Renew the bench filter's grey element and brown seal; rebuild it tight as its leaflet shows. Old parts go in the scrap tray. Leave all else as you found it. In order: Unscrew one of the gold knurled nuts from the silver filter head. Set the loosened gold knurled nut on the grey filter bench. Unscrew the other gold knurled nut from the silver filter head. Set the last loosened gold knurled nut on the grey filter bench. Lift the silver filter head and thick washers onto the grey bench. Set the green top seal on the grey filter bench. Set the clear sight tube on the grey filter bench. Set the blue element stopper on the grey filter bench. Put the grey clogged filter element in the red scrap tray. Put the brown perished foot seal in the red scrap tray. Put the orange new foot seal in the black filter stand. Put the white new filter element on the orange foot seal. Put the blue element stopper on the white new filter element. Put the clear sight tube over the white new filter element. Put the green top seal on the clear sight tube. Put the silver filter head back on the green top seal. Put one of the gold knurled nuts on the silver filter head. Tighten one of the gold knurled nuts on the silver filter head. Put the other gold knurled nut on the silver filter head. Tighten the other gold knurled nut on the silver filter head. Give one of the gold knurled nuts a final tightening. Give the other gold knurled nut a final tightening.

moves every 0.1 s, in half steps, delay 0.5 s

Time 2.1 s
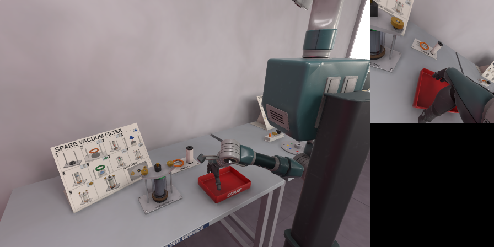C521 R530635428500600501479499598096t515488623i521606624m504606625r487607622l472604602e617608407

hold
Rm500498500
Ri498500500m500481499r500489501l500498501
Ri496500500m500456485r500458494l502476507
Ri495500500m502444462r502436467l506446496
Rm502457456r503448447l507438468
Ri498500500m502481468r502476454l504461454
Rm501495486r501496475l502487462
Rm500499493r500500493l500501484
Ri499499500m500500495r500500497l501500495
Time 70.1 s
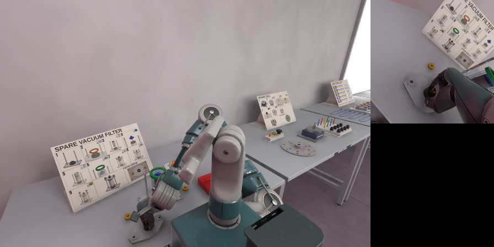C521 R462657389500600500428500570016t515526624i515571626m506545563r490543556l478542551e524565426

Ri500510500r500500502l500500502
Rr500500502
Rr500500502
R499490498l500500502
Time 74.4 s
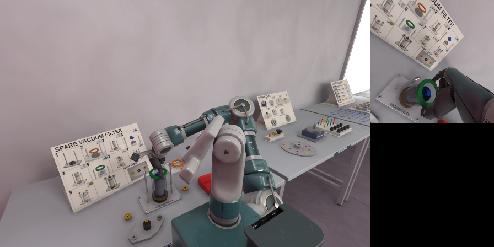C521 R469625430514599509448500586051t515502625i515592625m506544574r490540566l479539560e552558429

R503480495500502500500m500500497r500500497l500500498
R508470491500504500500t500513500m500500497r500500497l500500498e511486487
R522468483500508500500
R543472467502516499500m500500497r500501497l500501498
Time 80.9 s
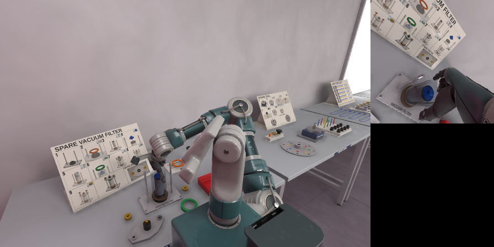C521 R469628429515598509449500586061t515495624i515598625m506544574r490540566l479540559e551559430

Rt500505500i500494500
Rt500505500i500494500
Rt500504500i500499500
Rt500502500i500497500
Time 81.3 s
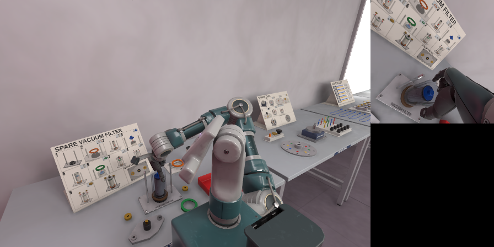C521 R469628429515598509449500586051t515501624i515591625m506544574r490540566l479540559e551559430

Rt500508500i501491500m500500498r500501498l500500499
Rt500513499i501485499m500500497r500500497l500500497
R499490496t500515499i501484499m500500497
R499476496t501516499m500500497r500500497
R499452498i501484498m500500497r500500497l501501498
R499428498m500500497l501501498e518480482
R499408498m500500497r500500497l501501498e518474476
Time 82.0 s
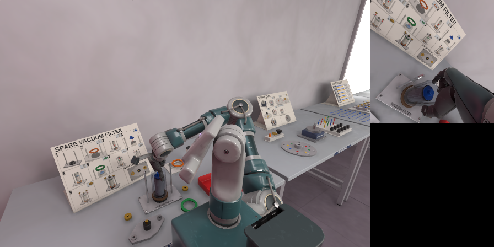C521 R469628429515598509449500586042t515507624i515584625m506544574r490540566l479540559e551559430

R497398497m500500497l500500498e516474477
R498402499e510478478
R499418498i502485499m500500497r500501498l500500498e507482481
R493440506e499490490
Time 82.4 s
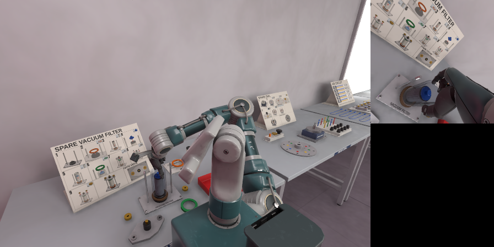C521 R469624429515598509449500586040t515508624i515583625m506544570r490540562l479540556e552558429

R483460521e491498496
R470486542t500516499m500501498r499501498l500501499e479508508
R459510562e468518518
R453536570e463528525
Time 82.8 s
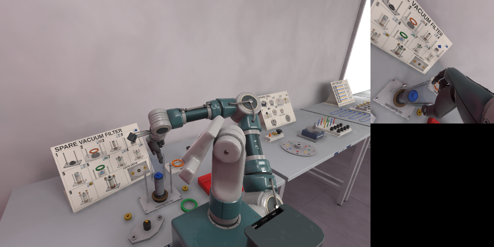C521 R469604429515598509449500586040t516508624i515582625m506544566r490540559l479540553e556553424

R456560565r500502499e465536529
R465580552e471538529
R474594539e477540529
R481600526e481542528
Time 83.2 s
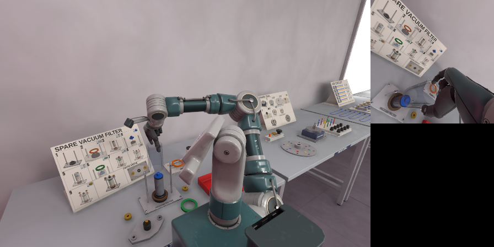C521 R466595434515598509449500586040t515508624i515583625m506544564r490541557l479541552e554552423

R487600520e483540528
R491588513e486536523
R495570505e488530518
R498550501e493522512
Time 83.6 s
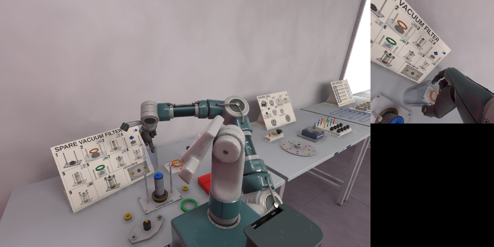C521 R457607449516598508449501586041t515508624i515583625m506545563r490543556l478542551e546558429

R499530498e496512507
R499516496e497508505
R499506496e499504502
hold
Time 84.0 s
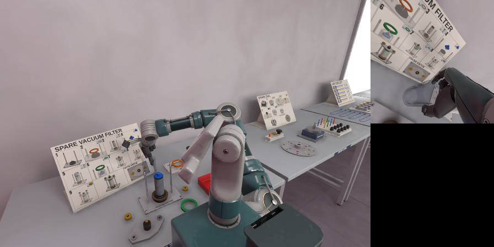C521 R454627454515598509449500586041t515508624i515583625m506545563r490543556l478542551e542567434

hold
R499498498t502515499
hold
hold
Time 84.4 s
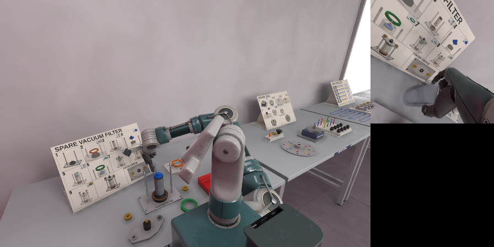C521 R454635455515598509449500586041t515508624i515583625m506545563r490543556l478542551e541569436

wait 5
Rt501511499i500489499
Rt500503500i500497500
Rt500499500i500501500
Rt500499500i501502500
Rt500498500
Rt500498500i500502500
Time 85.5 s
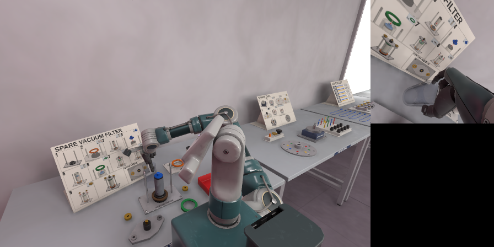C521 R454635455515598509449500586041t515508624i515583625m506545563r490543556l478542551e541569436

Rt500494500i500507500m500499502r500499502l500499501
Ri500508500m500499506r500498504
Ri500506500m500500507r500497505l500498505
Rt500499500m500500506r500499506l500499504
R499496496m500500506
R499482496r500500504l501499503
R502466491m500500503l501499503
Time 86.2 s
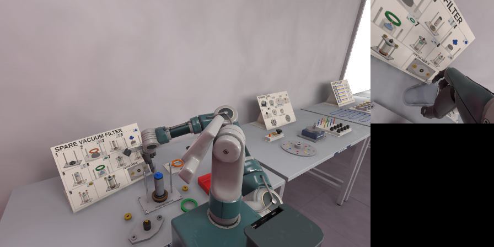C521 R454635455515598509449500586047t515504624i515587625m506545563r490543556l478541551e541569436

R512448476r500500502
R525440457m500500501l500500502
R538440437r500500501e536462479
R546452422e537462477
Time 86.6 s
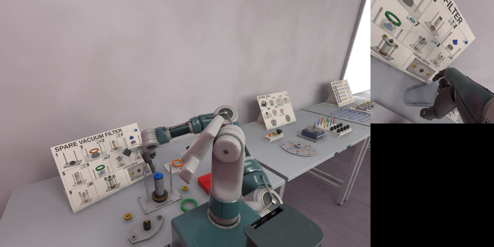C521 R454635455515598509449500586053t515500624i515593625m506544571r490541563l478540556e541569436

R547470416e536468479
R544486423498500499500e529478485
R533498443e520486490
R521510463
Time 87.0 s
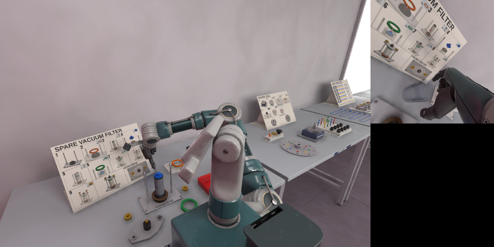C521 R456625450515598509449500586053t515500624i515593625m506544574r490541565l479539559e545565434

R509528481
R502540493
R499536498
R499524496
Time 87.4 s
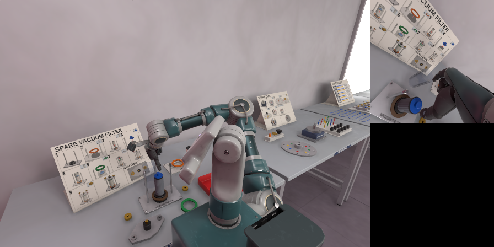C521 R466618434514599509448500586053t515500624i515593625m506544574r490540566l478539559e552558429

R499512496
R499506496
R499502498
hold
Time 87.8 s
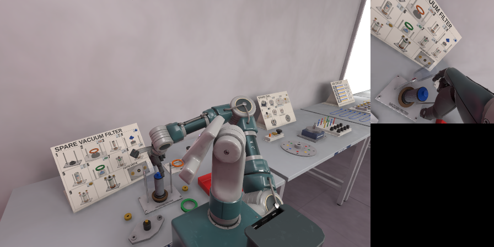C521 R469623430515599508449500586053t515500624i515593625m506544574r490540566l478539559e553558429

hold
Rt500501500i500499500
Rt500506500i500495500
hold
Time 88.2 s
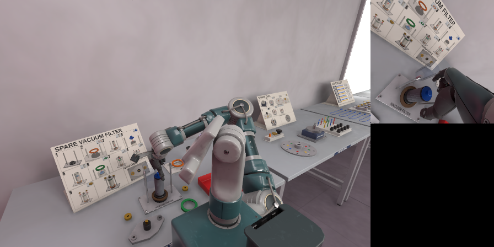C521 R469627430515599508449501586053t515500624i515593625m506544574r490540566l478539559e552559430

Rt500505500i500495500
Rt500505500i500495500
Rt500505500i500495500
Rt500505500i500495500
Rt500504500i500495500
Rt500504500i500495500
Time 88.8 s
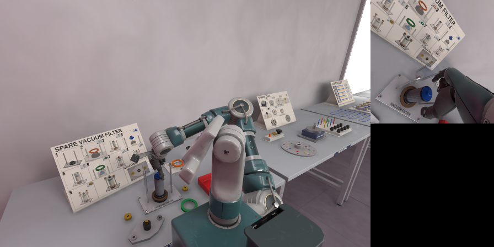C521 R469627430515599508449501586047t515504624i515589625m506544574r490540566l478539559e552560430

Ri500495500
Rt500503500i500495500
Rt500504500i500495500
Rt500504500i500495500
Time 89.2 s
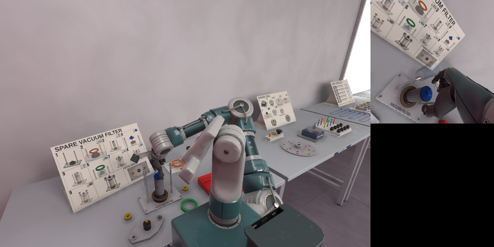C521 R469627430515599508449501586039t515510624i516583625m506544574r490540566l478539559e552560430

Rt500504500i500495500
Rt500504500i500495500
Rt500504500i500495500
Rt499504500i499495500
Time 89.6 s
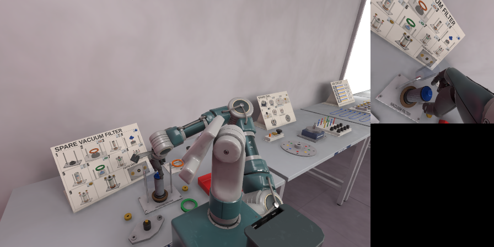C521 R469627430515599508449501586032t515514624i516577625m506544574r490540566l478539559e552560430

Rt499504500i499495500
Rt500504500i500495500
Rt500504500i500495500
Rt500505500i500494500
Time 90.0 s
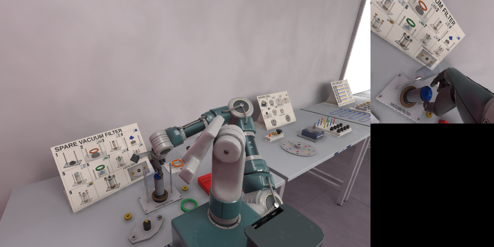C521 R469627430515599508449501586024t515518624i516572625m506544574r490540566l478539559e552560430

Rt500505500i500494500
Rt500505500i500494500
Rt500505500i501494500
Rt501503499i501496498
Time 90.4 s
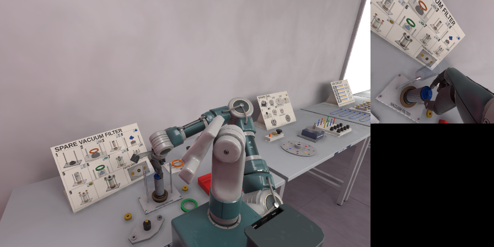C521 R469627430515599508449501586017t515523624i515566626m506544574r490540566l478539559e552560430

Rt501507498i501492497m500500498r500500498l501501498
Rt501508497i502491496m500500497r500500497
R499492496t501510498i502490497l501500497
R499478496t501510497i502489496m500500497r500500497l500500497
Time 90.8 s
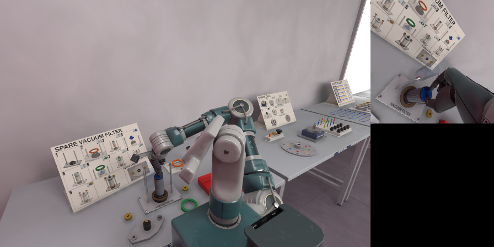C521 R469627430515599508449501586009t515528625i515560626m506544574r490540566l478539559e552560430

R490464503t501511497i501488496m500500497r500500497
R477460509t500504499i500496499m500500497l500500498
R451466516t500500501i500500501m500500497r500500497l501501498e466492489
R424474526t499495502i499506503m500500505r500500505l500500505e440498488
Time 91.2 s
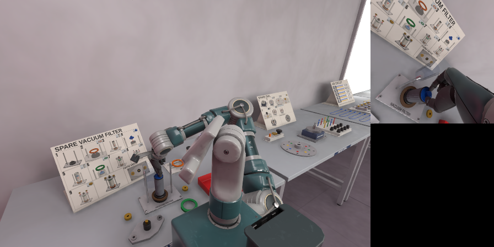C521 R469627430515599508449501586008t515528624i516559626m506544573r490541564l479540558e552560430

R429488520t499499502i499503503
R465498508t500501502i500501502l500499505
Rt500504501i500497500m500500502
Rt500506500
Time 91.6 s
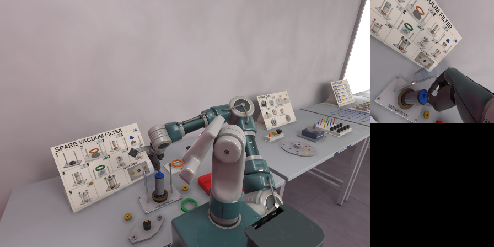C521 R467621431515599508449501586000t516537622i517549623m506544569r490540561l479540555e551558429

R501494496500500500500t500499500i499506500
R503484495t500492500i499513500
R514476492t500486500i499518500
R535480486t500488500
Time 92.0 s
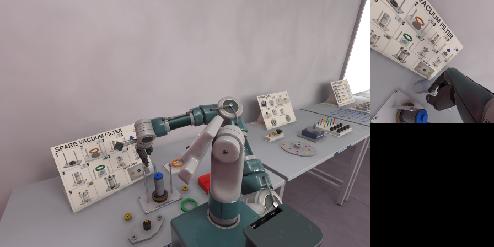C521 R454618435516598508449501586000t515535624i516554626m506544574r490540566l479539560e541558428

R552492479i499509499
R557498475502500499500
R550506477
R530520483500500500500e525500501
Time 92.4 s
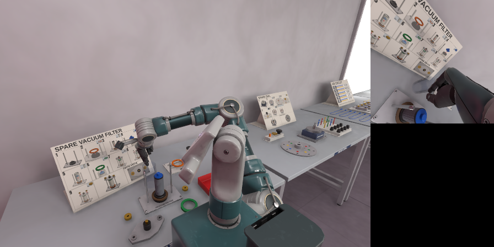C521 R455616435516598508449501586000t515536625i516556627m506544574r490540566l479539560e542558427

R514530490
R505530495500500500500
R501524498
R499512496
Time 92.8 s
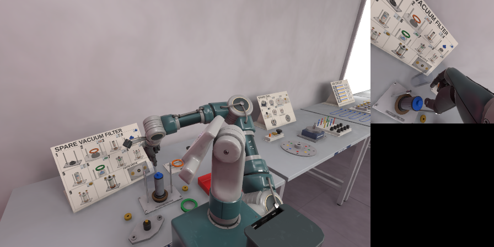C521 R465614431515598509448500586017t515524625i515570625m506544574r490540566l479539560e551556428

R499504496
hold
hold
hold
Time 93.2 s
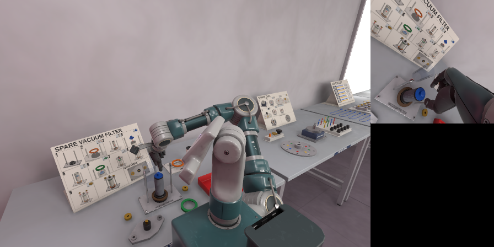C521 R470619429515599509449500586018t515524625i515570625m506544574r490540566l479539560e554557428

R497512497
R495526495
R495528497
R499522496
R501512498
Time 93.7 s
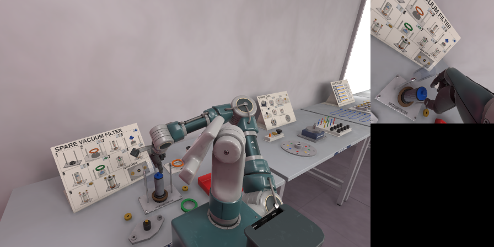C521 R470621429515599509448500586018t515524625i515570625m506544574r490540566l479539560e554557429

hold
R499500498
hold
hold
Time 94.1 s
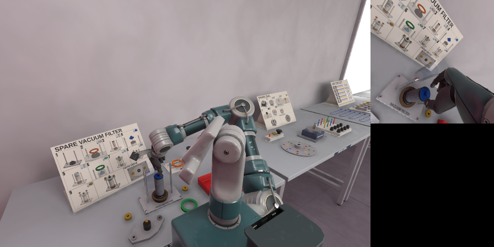C521 R469625429515599509448500586018t515524625i515570625m506544574r490540566l479539560e552559430

R499500496t500507500i500495500
hold
Rt500507500i500495500
Rt500506500i500495500
Rt500505500i500495500
Rt500505500i500495500
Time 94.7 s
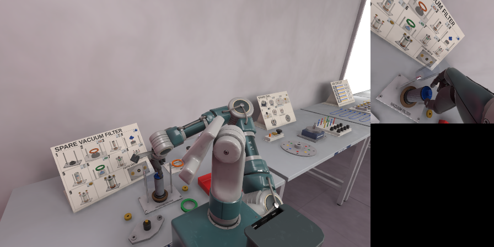C521 R469627429515599509448500586018t515524625i515570625m506544574r490540566l479539560e552559430

Rt500501500i501495500
Rt500504499i500497499
Rt501508497i501493497m500500498r500500498l500500498
Rt501513495i501490496m500500497r500500497
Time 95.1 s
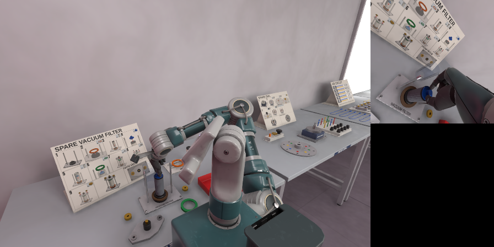C521 R469627429515599509448500586006t515532625i515564626m506544574r490540566l479539560e552559430

R499492498i502489497l501500497
R499480498m500500497r500500497l501501497
R492468502t501511497i502489497m500500497r500500497
R480464510m500500497l500500498e491488490
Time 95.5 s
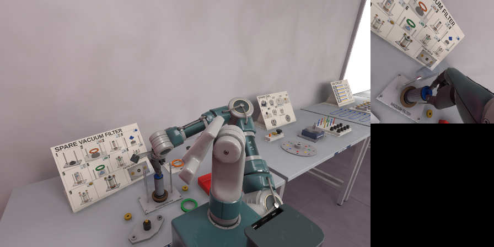C521 R469627429515599509448500586004t515534625i515561626m506544574r490540566l479539560e552559430

R458470520m500500497r500500497l500500498
R432480532
R418502532m500500497r500501497l500501498
R415520522
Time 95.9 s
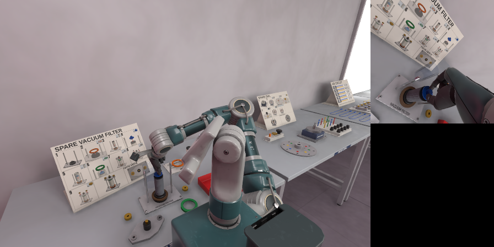C521 R469624429515599509448500586002t515535624i516561626m506544571r490540562l479539556e552559430

R421542502m500500497r499501498l500501498
R431562478e422526489
R443578460m500501497r499501499e425526484
R454584447502500499500e429530485
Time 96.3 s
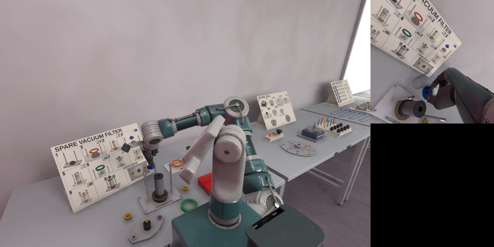C521 R458619435515599508449500586002t515535624i516561626m506544568r491540559l479540554e547558429

R466586445r500501499l500501499e437532489
R477586450e445534491
R487580462e458540499
R493568477e473550514
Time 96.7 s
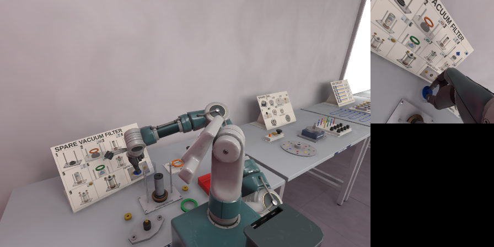C521 R442629435515598508449501586002t515535624i516561626m507544564r490541557l478541552e530563428

R497548490e485550521
R501532496e495538518
R501518498e499524513
hold
